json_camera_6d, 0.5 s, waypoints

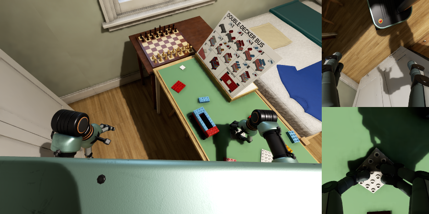R 428 153 818, 0 46 89, -57 -73 38, 17, tips 0 -18 129, 12 17 130, -12 17 130. L -253 153 619, 0 46 89, -38 82 -43, 126, tips 0 75 145, 12 -74 147, -12 -74 147. Base. Camera 817, 0 -46 -89
{"right": {"position": [0.428, 0.153, 0.818], "rotation": [-0.821, 0.506, -0.264, -0.571, -0.729, 0.377], "gripper": 0.017, "thumb": [0.000, -0.018, 0.129], "index": [0.012, 0.017, 0.130], "middle": [-0.012, 0.017, 0.130]}, "left": {"position": [-0.253, 0.153, 0.619], "rotation": [0.924, 0.340, -0.175, -0.382, 0.819, -0.428], "gripper": 0.126, "thumb": [0.000, 0.075, 0.145], "index": [0.012, -0.074, 0.147], "middle": [-0.012, -0.074, 0.147]}, "base": [0.000, 0.000, 0.000]}

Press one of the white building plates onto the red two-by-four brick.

{"right": {"position": [0.428, 0.155, 0.820], "rotation": [-0.822, 0.504, -0.265, -0.570, -0.729, 0.378], "gripper": 0.014, "thumb": [0.000, -0.018, 0.130], "index": [0.012, 0.014, 0.131], "middle": [-0.012, 0.014, 0.131]}, "left": {"position": [-0.252, 0.153, 0.619], "rotation": [0.924, 0.340, -0.175, -0.382, 0.818, -0.429], "gripper": 0.126, "thumb": [0.000, 0.075, 0.145], "index": [0.012, -0.074, 0.147], "middle": [-0.012, -0.074, 0.147]}, "base": [0.000, 0.000, 0.000]}
